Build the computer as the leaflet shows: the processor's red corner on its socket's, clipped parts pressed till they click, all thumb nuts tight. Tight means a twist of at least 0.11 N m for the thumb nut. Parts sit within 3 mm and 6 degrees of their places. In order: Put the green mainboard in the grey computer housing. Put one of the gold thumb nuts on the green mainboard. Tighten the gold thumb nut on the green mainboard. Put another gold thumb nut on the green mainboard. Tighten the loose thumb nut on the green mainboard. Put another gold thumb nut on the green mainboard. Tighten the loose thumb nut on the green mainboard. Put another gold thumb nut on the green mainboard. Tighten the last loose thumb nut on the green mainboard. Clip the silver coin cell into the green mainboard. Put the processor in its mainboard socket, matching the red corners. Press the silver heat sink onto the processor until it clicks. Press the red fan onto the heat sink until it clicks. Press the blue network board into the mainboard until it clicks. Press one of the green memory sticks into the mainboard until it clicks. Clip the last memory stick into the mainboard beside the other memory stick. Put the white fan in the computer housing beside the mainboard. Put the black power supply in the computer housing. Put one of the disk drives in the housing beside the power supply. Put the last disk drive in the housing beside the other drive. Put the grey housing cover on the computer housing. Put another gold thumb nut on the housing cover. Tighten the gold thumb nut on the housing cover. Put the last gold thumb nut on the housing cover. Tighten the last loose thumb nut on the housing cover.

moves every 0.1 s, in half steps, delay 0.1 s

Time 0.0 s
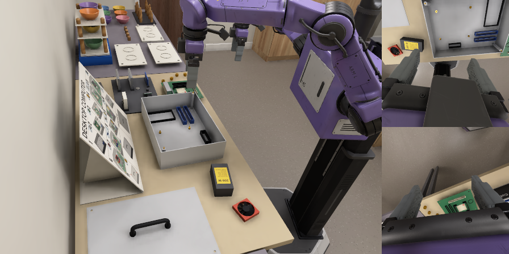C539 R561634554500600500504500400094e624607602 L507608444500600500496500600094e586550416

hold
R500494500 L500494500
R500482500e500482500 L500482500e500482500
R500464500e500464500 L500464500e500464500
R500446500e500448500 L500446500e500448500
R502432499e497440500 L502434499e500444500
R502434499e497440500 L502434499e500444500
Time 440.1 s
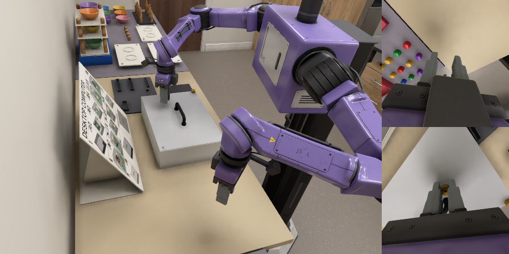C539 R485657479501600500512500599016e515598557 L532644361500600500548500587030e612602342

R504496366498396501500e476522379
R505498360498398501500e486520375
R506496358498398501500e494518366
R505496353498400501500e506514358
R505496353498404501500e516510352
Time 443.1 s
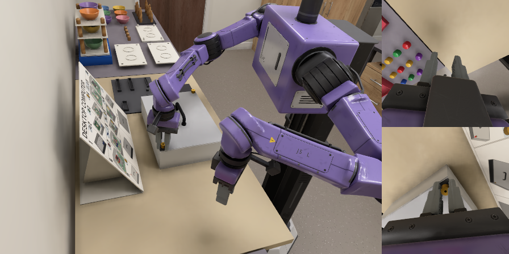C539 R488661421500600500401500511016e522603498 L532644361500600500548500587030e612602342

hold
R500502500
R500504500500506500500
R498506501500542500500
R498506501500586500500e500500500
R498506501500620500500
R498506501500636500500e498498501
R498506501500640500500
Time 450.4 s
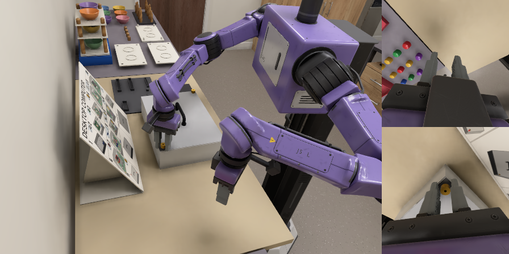C539 R488661421500600500402500521024e522603498 L532644361500600500548500587030e612602342

hold
hold
R500500503500500500476
hold
hold
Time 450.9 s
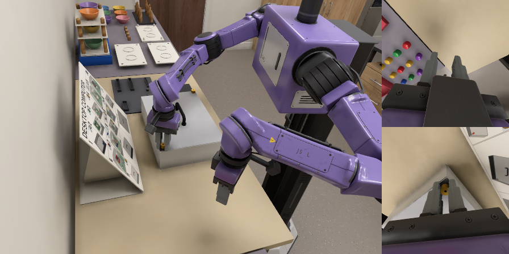C539 R488661421500600500402500518016e522603498 L532644361500600500548500587030e613602342

hold
R498500501500526500500e502504499
R498500501500570500500
R500500500500612500500e500498500
R500500500500636500500
R500500500500644500500e498494501
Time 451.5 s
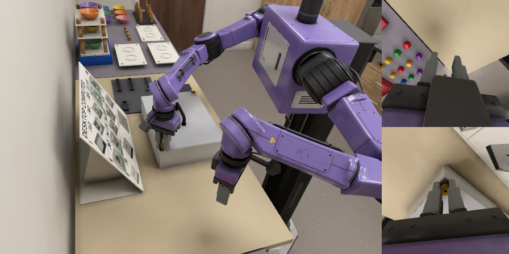C539 R488661421500600500416500555016e522602498 L532644361500600500548500587030e612602342

R501500502500646500500
R501500502500648500500e496494501
R500500500502648499500
R502500499502648499500e502492499
R502500499500648500500
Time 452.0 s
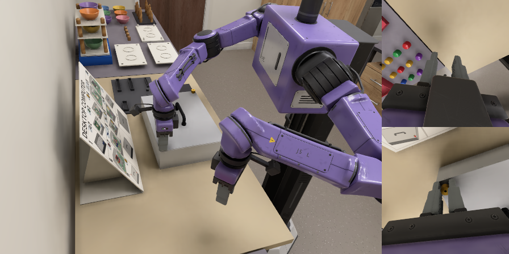C539 R487661422500600500504500600016e521600498 L532644361500600500549500587030e612602342

R502498499500648500500e497492500
R502498499500648500500
R500498497500648500500
R500498497500648500500e498488497
R500498497500648500500
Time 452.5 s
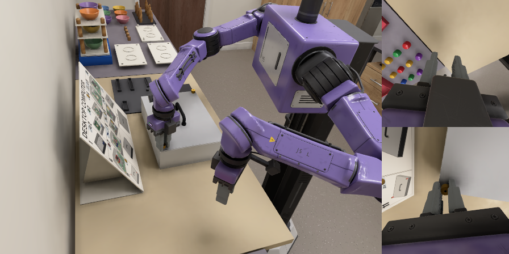C539 R488661422500600500588500547016e520598498 L532644361500600500549500587030e612602343

R500498497500648500500e499490498
R499498496500648500500
R499498496500648500500e500486497
R498498497500648500500
R498498497500648500500e499486498
